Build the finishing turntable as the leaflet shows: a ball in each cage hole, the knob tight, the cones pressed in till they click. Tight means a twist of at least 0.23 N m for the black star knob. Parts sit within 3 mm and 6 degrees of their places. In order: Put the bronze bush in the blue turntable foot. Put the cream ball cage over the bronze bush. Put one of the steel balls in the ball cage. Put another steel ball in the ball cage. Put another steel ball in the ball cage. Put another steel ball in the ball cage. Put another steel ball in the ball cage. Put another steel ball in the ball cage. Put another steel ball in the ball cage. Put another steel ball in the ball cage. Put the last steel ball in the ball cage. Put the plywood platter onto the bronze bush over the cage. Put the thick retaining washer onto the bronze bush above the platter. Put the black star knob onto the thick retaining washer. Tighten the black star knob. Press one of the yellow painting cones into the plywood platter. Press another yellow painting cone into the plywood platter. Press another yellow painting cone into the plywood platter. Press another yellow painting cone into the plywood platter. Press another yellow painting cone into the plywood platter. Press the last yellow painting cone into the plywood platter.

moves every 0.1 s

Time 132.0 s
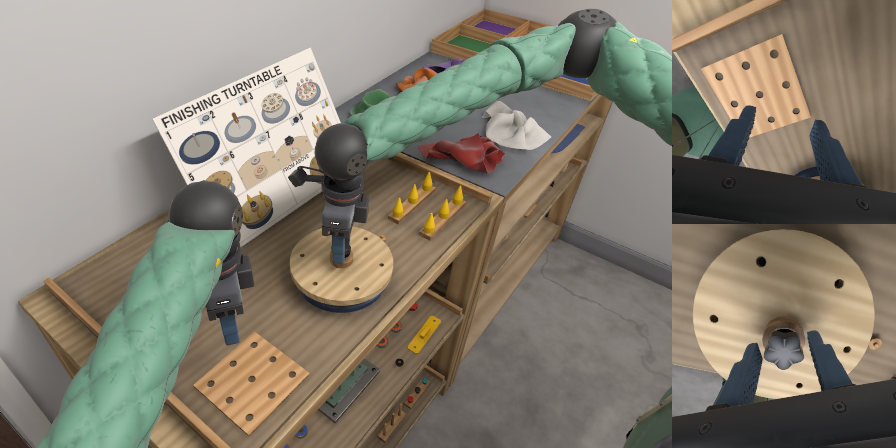C542 R503670422500600500509500600047e615594478 L460661373499600500471500596055e448619248

R501499500500446500500
R501498500500447500500e496508499
R502499500500447500500
R501498500500447500500e496509499
R501499499500447500500
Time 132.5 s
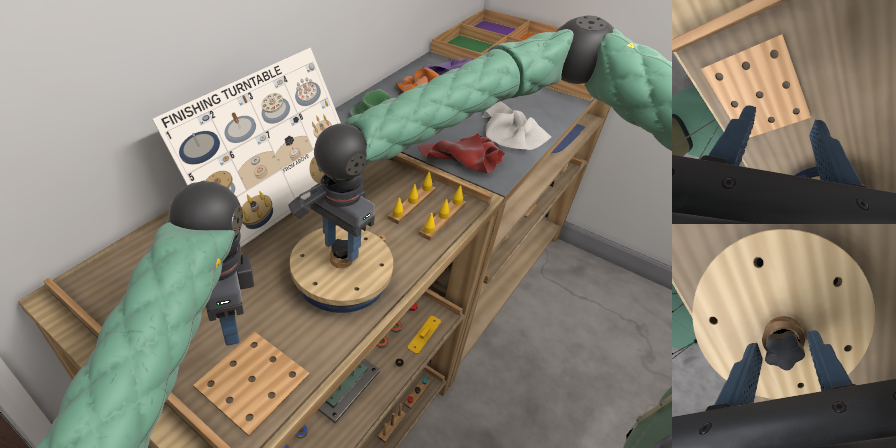C542 R503670422500600500421500561047e615597479 L460661373499600500471500596055e448620248

R501498499500447501500e496509499
R502499500500447501500
R502499500500448500500e497506499
R502499500500447500500
R501498500500447500500
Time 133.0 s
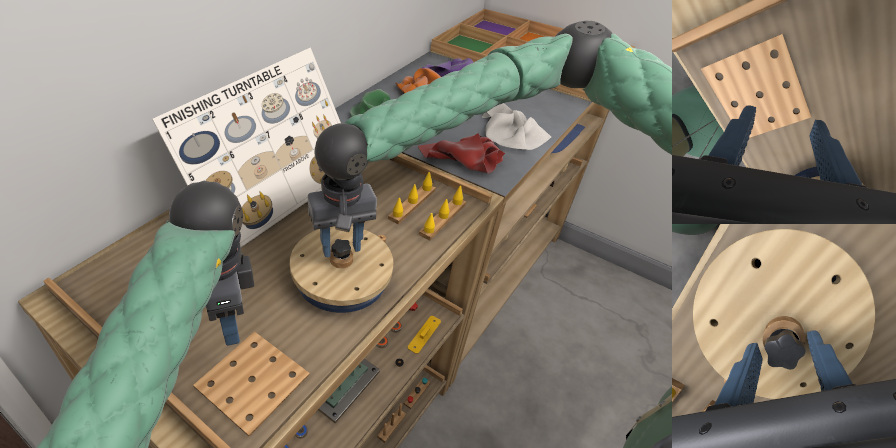C542 R503670422500600500406500466047e615600479 L460661373499600500471500596055e448620248

R501498500500447500500e495506498
R501498499500446500500
R502498499500446501500e497506499
R502499500500447501500
R502498501500448500500
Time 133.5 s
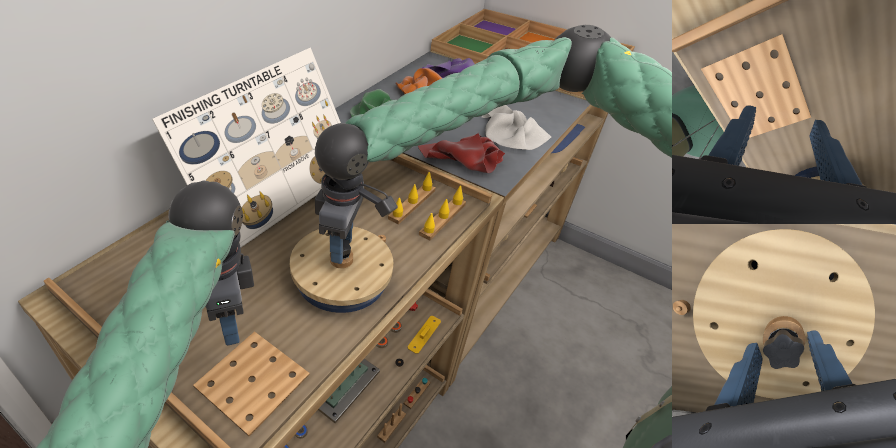C542 R503670422500600500480500402047e616602479 L460661373499600500471500596055e448620249

R501499500500450500500e495506498
R501499499500469500500
hold
hold
R501498500500500500460
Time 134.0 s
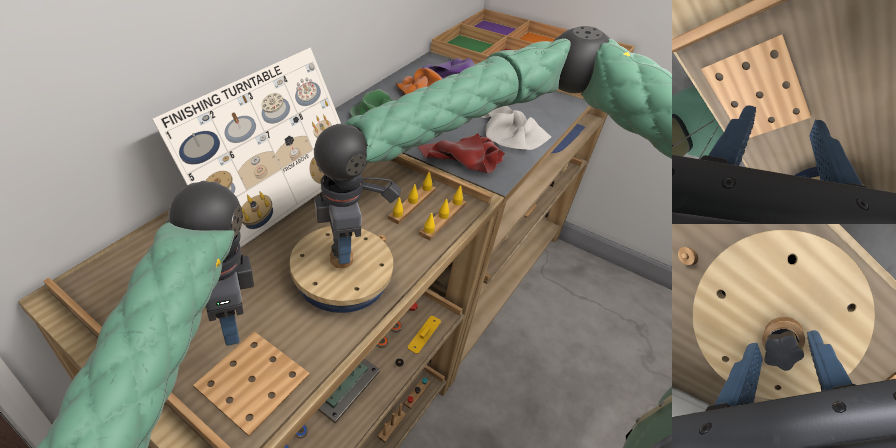C542 R503670422501600500517500402047e615602479 L460661373499600500471500596055e448620248

R501498500500500500460
R501498500500500501460
R502499500500500501466
R502499500500504500500
R502499500500523500500
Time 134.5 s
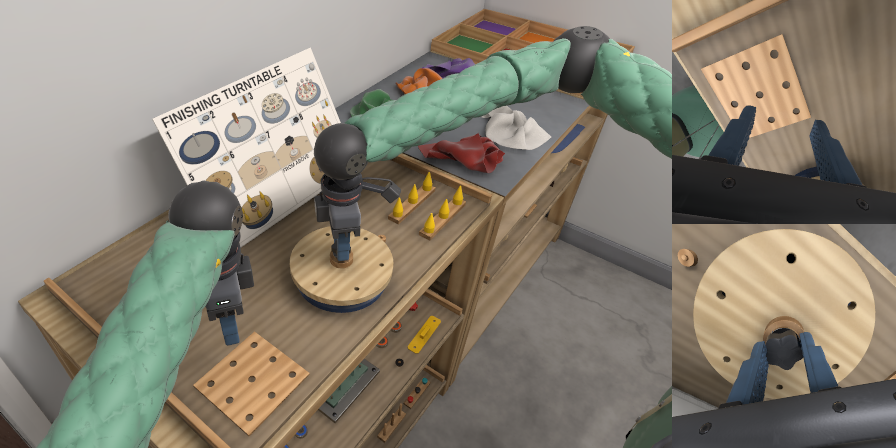C542 R503670422500600500511500401033e615602479 L460661373499600500471500596055e448620248

R502499499500543500500e495502498
R502499499500552500500
R502499499500553500500e494500497
R502499499500553500500
R502499499500553500500e496501498
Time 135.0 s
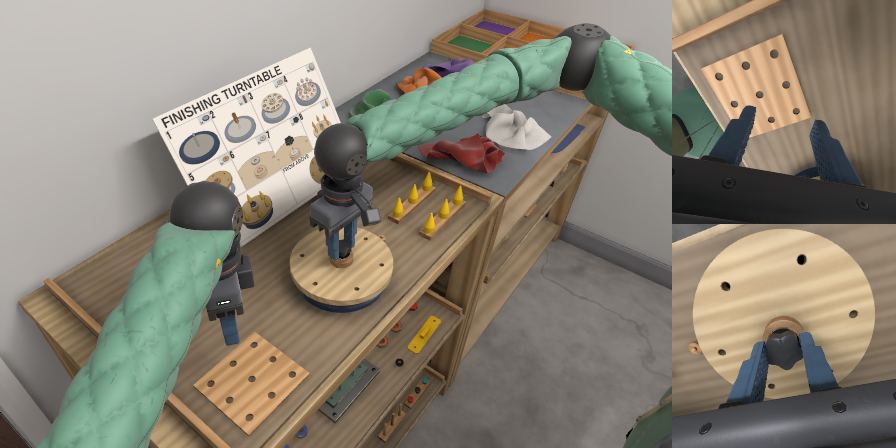C542 R503670422500600500431500428032e615601479 L460661373499600500471500596055e448620248

R502499499500553500500
R502499499500553500500e494500497
R502499499500554500500
R502499499500554500500e494500497
R502499499500553500500
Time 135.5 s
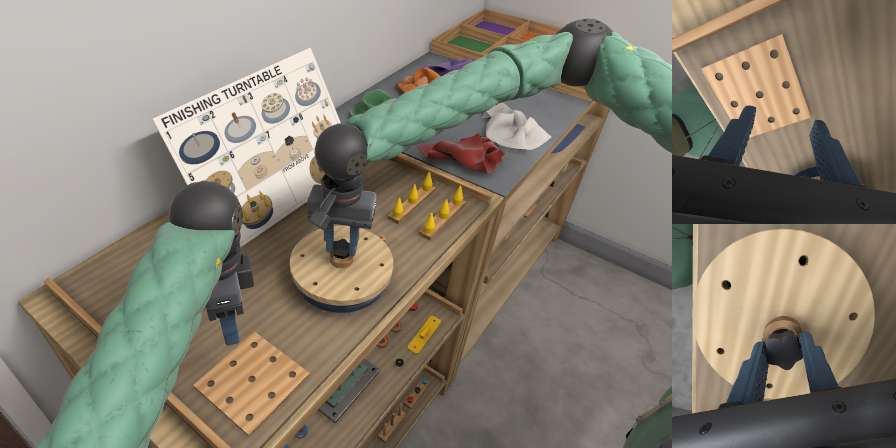C542 R503670422500600500405500530032e615599479 L460661373499600500471500596055e448620248

R501499499500553500500e494499497
R501499499500553500500
R501499499500552500500e494500497
R501499500500554500500
R501499500500554500500e495497497
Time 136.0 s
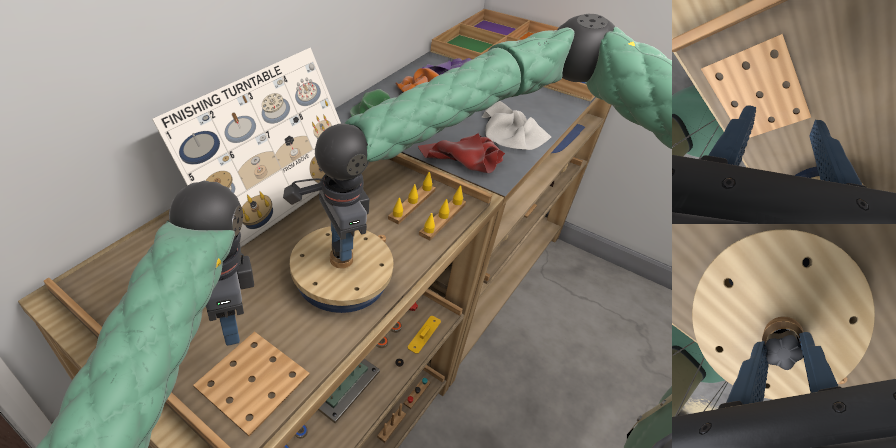C542 R503670422500600500475500597032e615597478 L460661373499600500471500596055e448619248

R501499500500553500500
R501499500500552500500
R501499500500553500500e494499497
R501499500500554500500
R501499500500553500500e493497496
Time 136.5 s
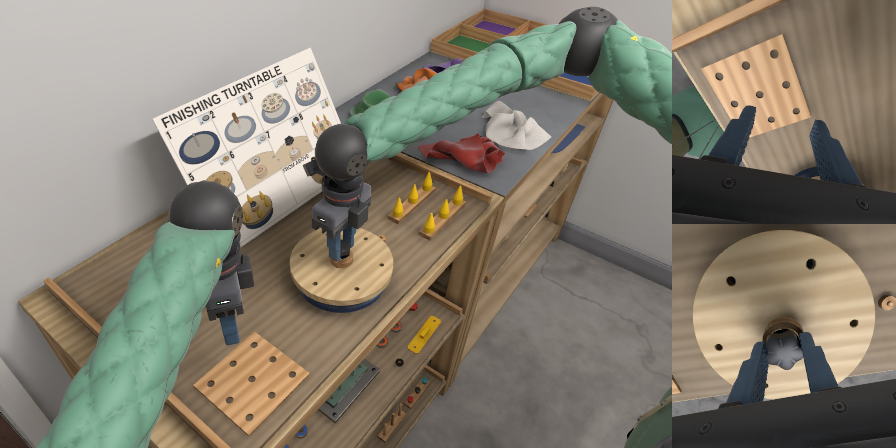C542 R503670422500600500568500573032e615593478 L460661373499600500471500596055e448619248

R501499500500554500500
R501499500500554500500e493498496
R502499500500553499500
R502499500500552499500e494495496
R502499500500552499500
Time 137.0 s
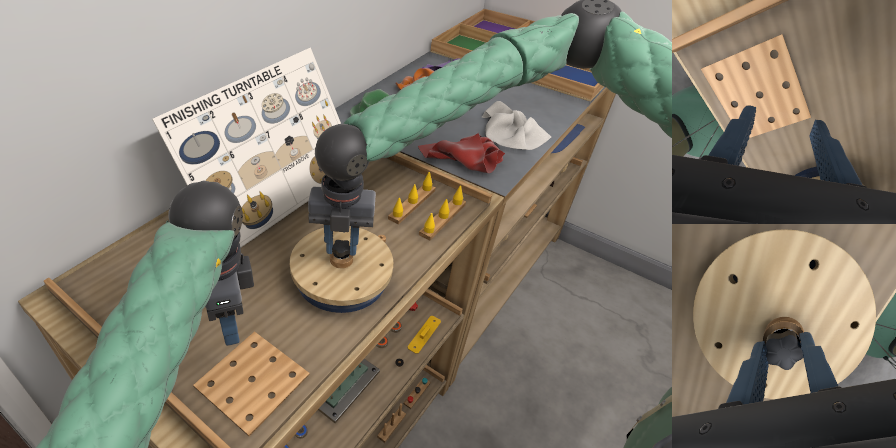C542 R503670422500600500600500491033e615589477 L460661373499600500471500596055e448620248

R502499500500553499500
R502499500500549499500e494495496
R502499500500531499500
hold
hold
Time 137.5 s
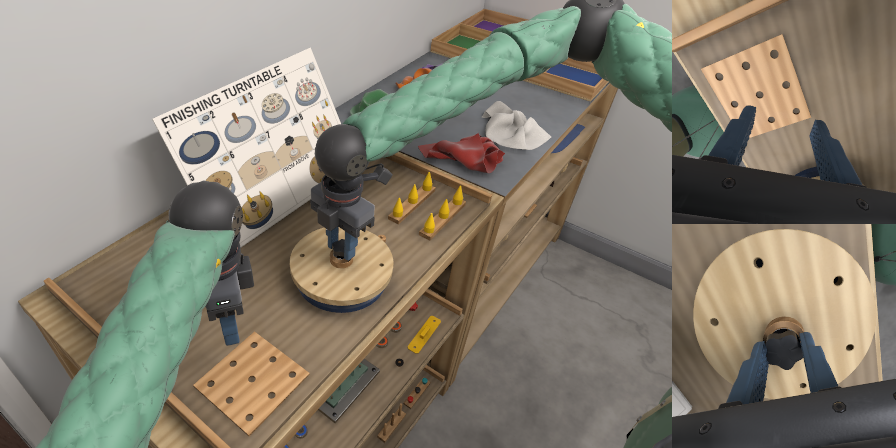C542 R503670422500600500572500430033e614585476 L460661373499600500471500596055e448619249

hold
R502499500500500499515
R502499500500500499514
hold
R501498499
R501498499500488500500
